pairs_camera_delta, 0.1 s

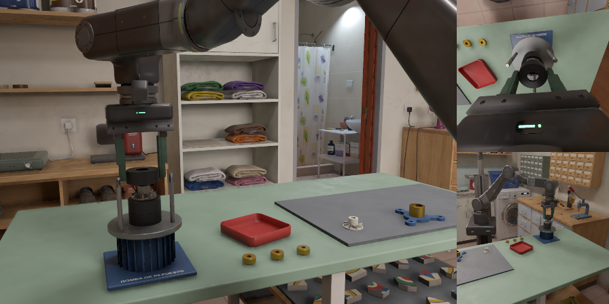R -153 35 684, 2 99 16, -94 7 -33, 57. Camera 318, -1 -99 -16

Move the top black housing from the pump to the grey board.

position x=+0 y=-3 z=-1 grip=-4
